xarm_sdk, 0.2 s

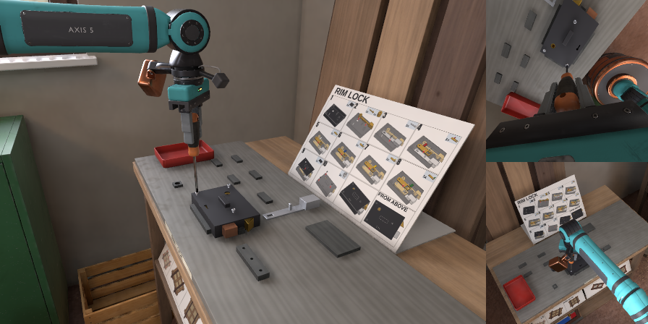R 663 32 207, 2 0 -100, -67 -75 -1, 33. Camera 464 -708 478, 37 84 -41, 92 -40 0
arm.set_servo_cartesian([662.9, 32.0, 206.8, -179.3, -0.6, -41.8])
arm.set_gripper_position(253)

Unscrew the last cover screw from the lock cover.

arm.set_servo_cartesian([663.8, 32.0, 204.5, -179.9, 0.1, -21.0])
arm.set_gripper_position(179)
